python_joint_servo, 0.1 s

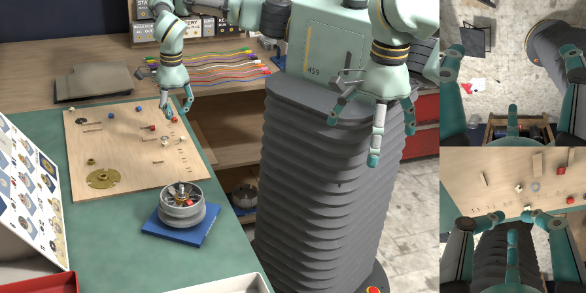R joints 97 77 -98 134 -124 106 5, 333 -348 915, 1 1 -100, -95 -32 -1, 29, tips 0 -22 146, 20 11 146, -19 11 146. L joints 128 53 -98 111 -107 128 -76, 401 272 1133, 0 0 -100, 0 -100 0, 142, tips 0 82 147, 71 -41 147, -71 -41 147. Torso joints 328. Base. Camera 1159 589 1601, -62 -57 -54, -68 73 2
right.servo_j([1.696, 1.346, -1.714, 2.342, -2.157, 1.844, 0.091])
right.gripper.move(0.029)
right.move_thumb(0.000, -0.022, 0.146)
right.move_index(0.020, 0.011, 0.146)
right.move_middle(-0.019, 0.011, 0.146)
left.servo_j([2.227, 0.922, -1.718, 1.930, -1.862, 2.231, -1.333])
left.gripper.move(0.142)
left.move_thumb(0.000, 0.082, 0.147)
left.move_index(0.071, -0.041, 0.147)
left.move_middle(-0.071, -0.041, 0.147)
torso.move(0.328)
base.move(0.000, 0.000, 0.000)

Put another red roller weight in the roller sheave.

right.servo_j([1.657, 1.597, -1.772, 2.394, -2.218, 1.797, -0.299])
right.move_middle(-0.019, 0.012, 0.146)
left.servo_j([2.227, 0.920, -1.719, 1.929, -1.863, 2.231, -1.333])
